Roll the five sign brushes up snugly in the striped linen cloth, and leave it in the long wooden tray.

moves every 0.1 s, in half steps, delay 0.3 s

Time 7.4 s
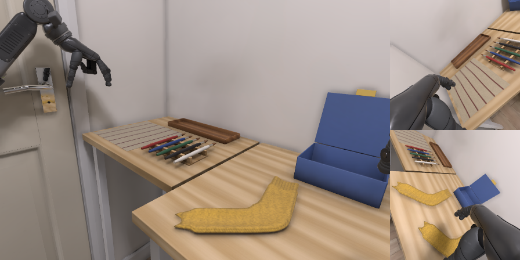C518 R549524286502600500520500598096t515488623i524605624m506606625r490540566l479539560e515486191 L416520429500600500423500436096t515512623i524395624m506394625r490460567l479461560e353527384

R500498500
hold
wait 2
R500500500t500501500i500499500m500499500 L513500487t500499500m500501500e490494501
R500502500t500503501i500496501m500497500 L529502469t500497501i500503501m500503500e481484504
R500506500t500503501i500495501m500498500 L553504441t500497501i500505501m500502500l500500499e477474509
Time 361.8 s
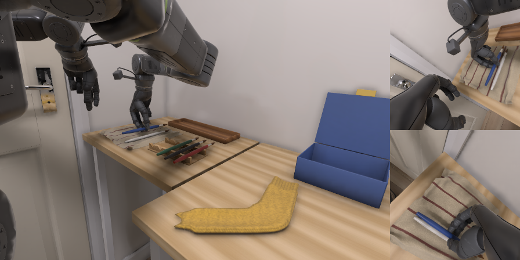C518 R456561442537586466437550559008t514534624i524557625m506557626r490542560l478540555e499502382 L426532406500600500525500403038t515480625i524427626m506427625r490459566l478461559e354486367

Rt500499500m500501500
Rt500498500i500503500m500502500
Rt500498500i500503500m500503500
R499498497t500497500i500504500m500504500
Rt500499500i500505500m500505500r500500502l500500502
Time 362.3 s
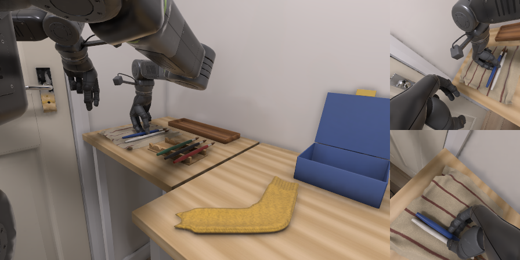C518 R456564442537586466437550559011t514532624i524558625m506558626r490542560l478540555e498503382 L426532406500600500525500403038t515480625i524427626m506427625r490459566l478461559e354486367

Rt501500500r500500503l501499503
Ri500504500m500504500
R499498497i500504501m500504500r500500502l501499502
R498490499i500504501r500500502l500500502
R499482497
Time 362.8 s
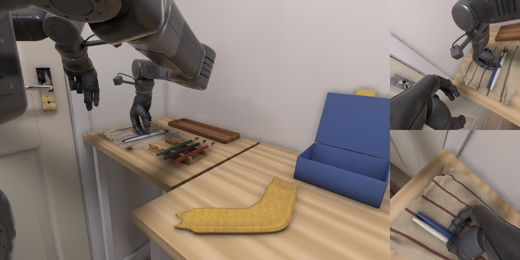C518 R456564442537586466437550559017t514530624i524561625m506561625r490542562l478540556e498503382 L426532406500600500525500403038t515480625i524427626m506427625r490459566l478461559e354486367

R509468489503500502500
R522460476507498507500i500499500m500499501r500499501
R541460457512498515500i500498500m500498500e593488457
R557466439516496520500r500499501e617488434
R571476424518496523500e633484409
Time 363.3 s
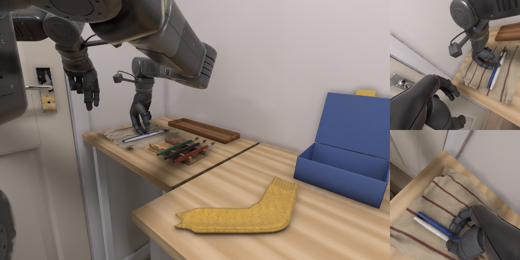C518 R456562441537587466436550559020t515530624i524566626m506565625r490542565l479539559e500502382 L426532406500600500525500403038t515480625i524427626m506427625r490459566l478461559e354486367

R578484417522494526500
R579490415522494528500
R579494415522494528500
R576496420521494527500
R570498426518494523500
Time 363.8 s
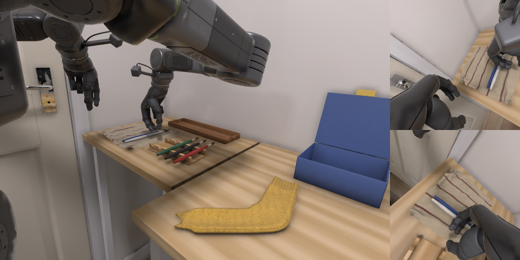C518 R470555428523595481428530562018t515530624i524564626m506563625r490540566l479539559e527499365 L426532406500600500525500403038t515480625i524427626m506427625r490459566l478461559e354486367

R551496445514496518500
R536496461509498513500
R516498482505500508500
R507500493
R498498499500500500500
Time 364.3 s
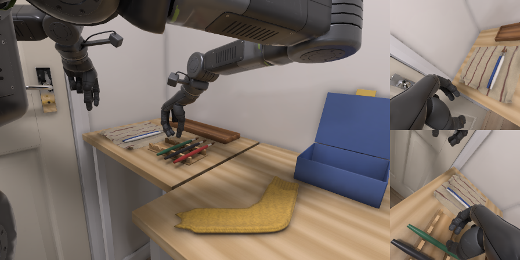C518 R487555411504600498421504562018t515530624i524564626m506563625r490540566l479539559e547484337 L426532406500600500525500403038t515480625i524427626m506427625r490459566l478461559e354486367

R498498499
hold
R498506499
R498520496
R498534496500502500500
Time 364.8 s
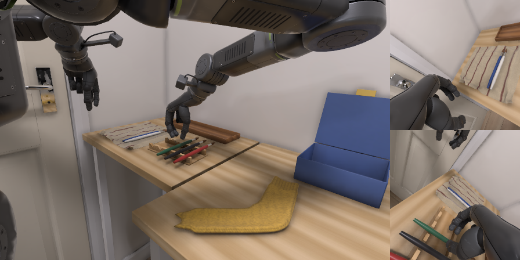C518 R489555409500600500421500562018t515530624i524564626m506563625r490540566l479539559e548481334 L426532406500600500525500403038t515480625i524427626m506427625r490459566l478461559e354486367

R499540497
R500532500
R498514499
hold
hold
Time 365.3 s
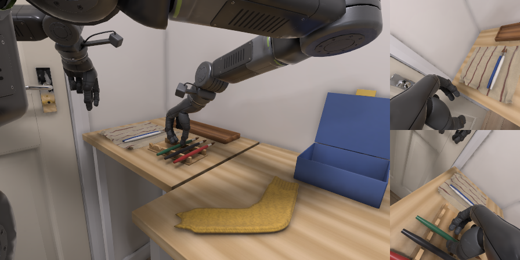C518 R489560408500600500422500562018t515530624i524564626m506563625r490540566l479539559e548483335 L426532406500600500525500403038t515480625i524427626m506427625r490459566l478461559e354486367

Rt500505500i500494500m500496500
hold
R498498499t500505500i500494500m500496500
Rt500500499i500493499m500495500
Ri500498499
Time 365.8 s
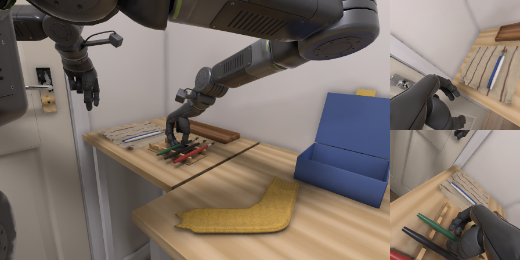C518 R489563408500600500422500562014t515532625i524561626m506561625r490540566l479539559e548484335 L426532406500600500525500403038t515480625i524427626m506427625r490459566l478461559e354486367

Rt500501499i500498499m500501500
Rt500508498i499498499m500500499r500500499
Rr500500497l500500498
Ri499497499m500498499
Ri499496499r500500497l501500497
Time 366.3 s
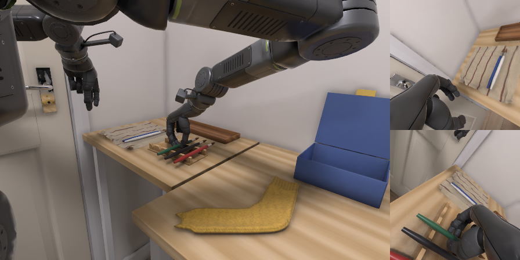C518 R489563408500600500422500562010t515533624i524557625m506558625r490540566l479539559e548484335 L426532406500600500525500403038t515480625i524427626m506427625r490459566l478461559e354486367

Rt501505499r500500497
Rl501501498
Rr500501498
R498496499
R497490501
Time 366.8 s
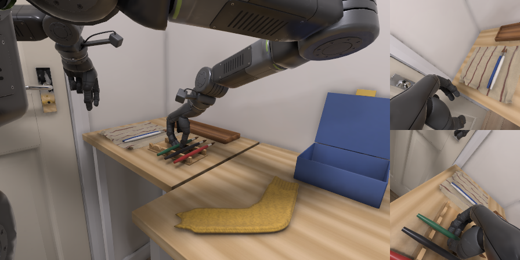C518 R489563408500600500422500562008t515534624i524557626m506558625r490540561l479539556e548484335 L426532406500600500525500403038t515480625i524427626m506427625r490459566l478461559e354486367

R493482503
R483474513496500495500
R468472525494502491500
R448478545488504485500
R433488562482504479500
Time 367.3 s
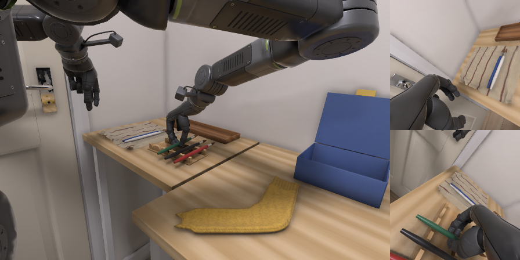C518 R489561409501600500422501562008t515534624i524557626m506558625r490541560l479540555e548484335 L426532406500600500525500403038t515480625i524427626m506427625r490459566l478461559e354486367

R420496575480504476500e419572617
R415502579478504474500e401556624
R412504579478506472500
R413502578479506473500
R418502574481504474500
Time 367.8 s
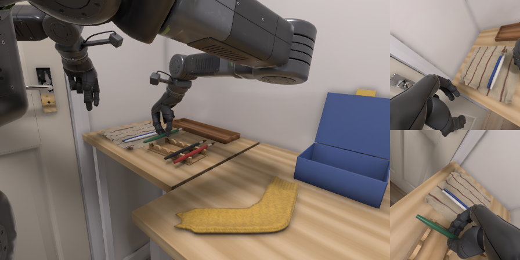C518 R475558422515598487425520563008t515534624i524557626m506558625r490541560l479540555e538496352 L426532406499600500525500403038t515480625i524427626m506427625r490459566l478461559e354486367

R425502566482504477500
R443502549486502482500
R460500534491502487500
R482498514
hold
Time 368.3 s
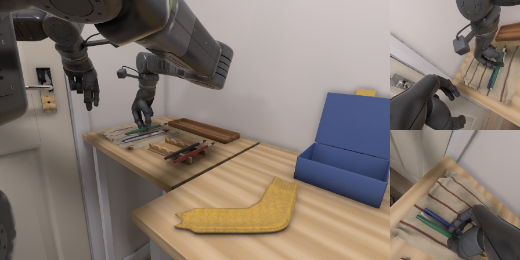C518 R456559439533589468434546560008t515534624i524557626m506558625r490541560l479540555e507502378 L426532406500600500525500403038t515480625i524427626m506427625r490459566l478461559e354486367

hold
hold
R498498499501500498500
hold
hold
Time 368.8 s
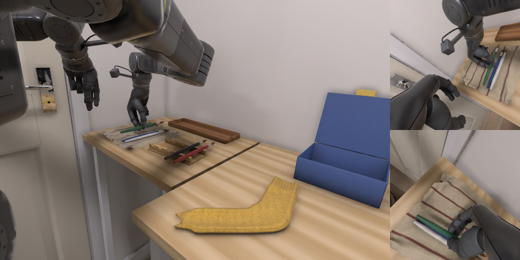C518 R453559442537587466437550559008t515534624i524557626m506558625r490541560l479540555e497501383 L426532406499600500525500403038t515480625i524427626m506427625r490459566l478461559e354486367

R497508498
R496520500
R496528500
R497524501t501504499i500498499l500500499
R498516499t500501500i500499500m500499500l500500499
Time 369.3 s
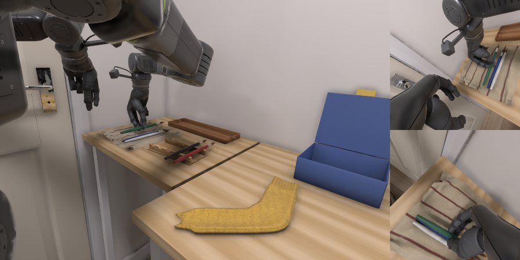C518 R453560443537586466437550559008t515534624i524557626m506558625r490541560l479540555e497501383 L426532406500600500525500403038t515480625i524427626m506427625r490459566l478461559e354486367

Rt500499500i500501500m500501500l500500501
Rt500499500i500501500m500502500l500500501
Rt500498500i500503500m500502500
Rt500498500i500503500m500503500
Rt500497500i500504500m500503500
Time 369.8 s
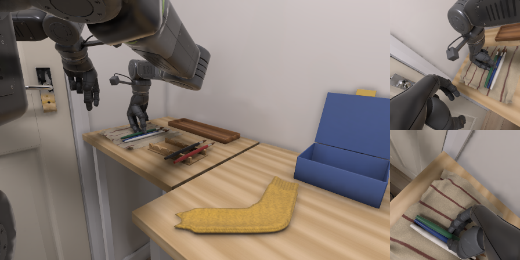C518 R453564443537586466437550559010t515533624i524557626m506559625r490541560l479540555e495504383 L426532406500600500525500403038t515480625i524427626m506427625r490459566l478461559e354486367

Rt500499500i500506500m500504500r500500501
Ri500507500r500500502l500500502
Ri500507500m500504501r500499504
R499498497i500506501r500499504
R499490497m500503501l500500502
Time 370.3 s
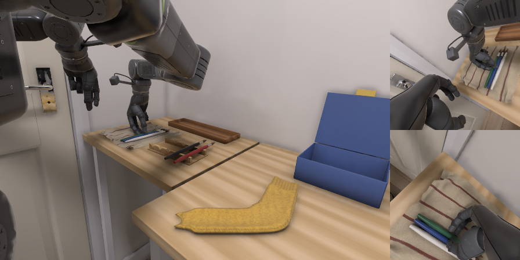C518 R453564443537586466437550559016t515530624i523561625m506562624r491541561l479540555e495504383 L426532406500600500525500403038t515480625i524427626m506427625r490459566l478461559e354486367

R500482496m500503501r499500502
R507470488501500503500m500501501
R519462477506498506500i500498500m500499500l500499501
R543460458510498511500i500497500m500498500e589488464
R561466441514498516500i500497500
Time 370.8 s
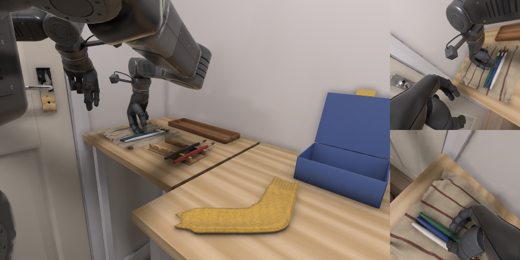C518 R453562443537586466437550559021t515531624i523567626m506565625r490540565l478540558e496503383 L426532406500600500525500403038t515480625i524427626m506427625r490459566l478461559e354486367

R576476428516498520500i500498500
R581484421517496522500
R583490417517496522500
R583492417517496522500t500499500
R583494417517496522500
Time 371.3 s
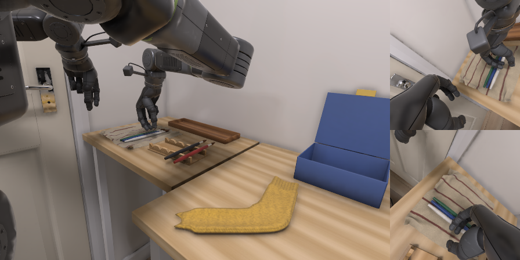C518 R465555431527593476431536562018t515531624i523564626m506564626r490540566l478539559e517501373 L426532406500600500525500403038t515480625i524427626m506427625r490459566l478461559e354486367

R584496418519494522500
R581498421518494521500
R573498430516496520500
R556498445512498515500
R538498465508500510500
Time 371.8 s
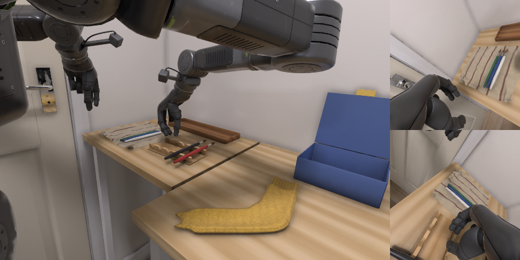C518 R485555412510599492423513563019t515530624i523563626m506564626r490540566l478539559e543491344 L426532406500600500525500403038t515480625i524427626m506427625r490459566l478461559e354486367

R519498481
hold
hold
hold
hold
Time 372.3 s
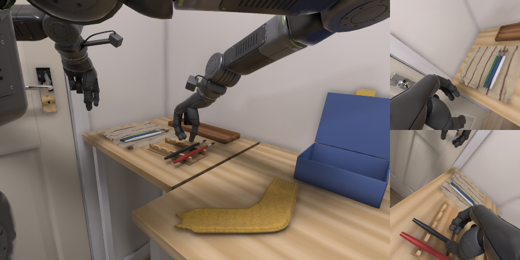C518 R495554403501600500422500562019t515530624i523563626m506564626r490540566l478539559e550474328 L426532405500600500525500403038t515480625i524427626m506427625r490459566l478461559e354486367

hold
hold
R496498500
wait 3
R498514499
R498528499500498500500
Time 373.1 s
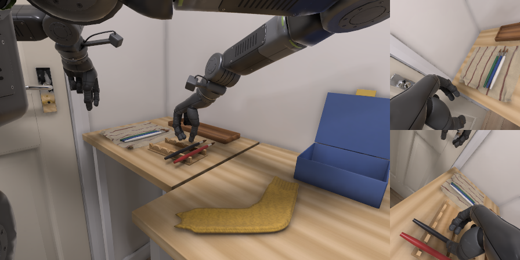C518 R495555403501600500422501563019t515530624i523563626m506564626r490540566l478539559e550475328 L426532406500600500525500403038t515480625i524427626m506427625r490459566l478461559e354486367

R498540499
R498536499500498500500
R498524499
hold
hold
Rt500503500i500496500m500497500
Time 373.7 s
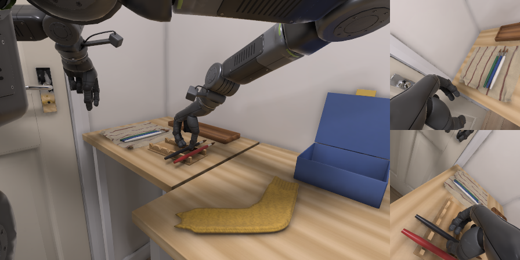C518 R495561403501600500421501562019t515530624i523563626m506564626r490540566l478539559e550478330 L426532406500600500525500403038t515480625i524427626m506427625r490459566l478461559e354486367

Rt500505500i500494500m500494500
Rt500505500i500494500
Rt500501500i500494500m500494500
Ri500494500m500494500
Rt501502499i500498499m500499499
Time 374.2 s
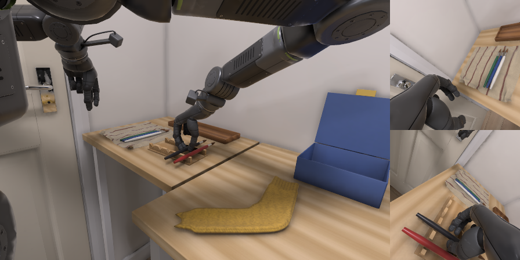C518 R495563403501600500421501561014t515532625i523560626m506561626r490540566l478539559e549478331 L426532406500600500525500403038t515480625i524427626m506427625r490459566l478461559e354486367

Rt501508498i500498498m500499498r500500499l501500499
Rr500500497l501501497
Rt501508498m500498499
Ri499497499r500500497
Rr500501497l500500498
